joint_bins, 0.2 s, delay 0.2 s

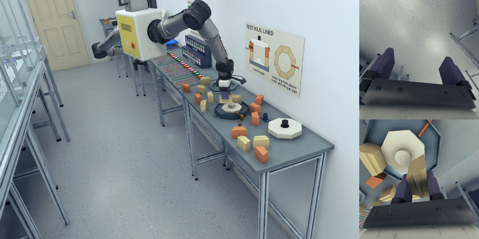R joints 12 113 -69 121 82 -31 -110, 191 -567 971, 0 0 -100, -78 -62 0, 32. L joints -52 44 32 121 52 -81 31, 170 522 882, 0 0 -100, 50 -87 0, 94. Torso joints 447. Base. Camera -732 -1691 1636, 42 77 -48, 84 -53 -12

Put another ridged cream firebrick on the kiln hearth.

126 121 124 120 126 133 131 59 128 128 128 128 128 128 128 255 128 128 128 128
